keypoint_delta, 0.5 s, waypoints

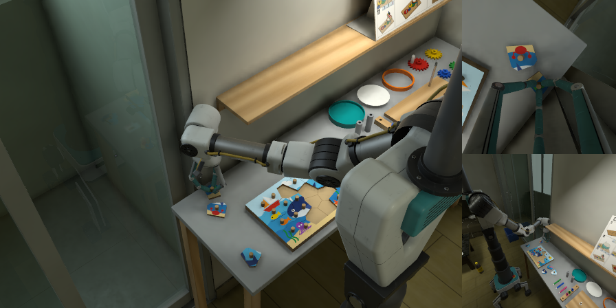R -102 1240 1012, 1 100 5, -67 -3 74, 12, tips 0 -12 199, 11 6 199, -11 6 200. Base. Camera 1262, -3 73 68, 100 4 0

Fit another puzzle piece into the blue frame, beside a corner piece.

R505475500492500509508500491t500511497i485491494m515491494 B500500500
